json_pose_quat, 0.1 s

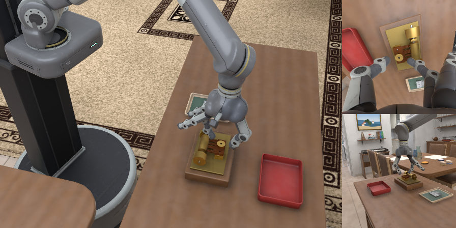R 724 11 107, 0 0 -100, -100 0 0, 44, tips 0 -35 176, 30 122 159, 0 32 178, -30 122 159. Camera 977 -684 898, -38 61 -69, 85 53 0
{"arm": {"position": [0.724, 0.011, 0.107], "rotation": [0.001, 0.707, -0.707, -0.001], "gripper": 0.044, "thumb": [0.000, -0.035, 0.176], "index": [0.030, 0.122, 0.159], "middle": [0.000, 0.032, 0.178], "ring": [-0.030, 0.122, 0.159]}}

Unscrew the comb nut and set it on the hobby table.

{"arm": {"position": [0.723, 0.011, 0.106], "rotation": [0.001, 0.708, -0.706, -0.001], "gripper": 0.041, "thumb": [0.000, -0.032, 0.176], "index": [0.030, 0.125, 0.156], "middle": [0.000, 0.029, 0.178], "ring": [-0.030, 0.125, 0.156]}}
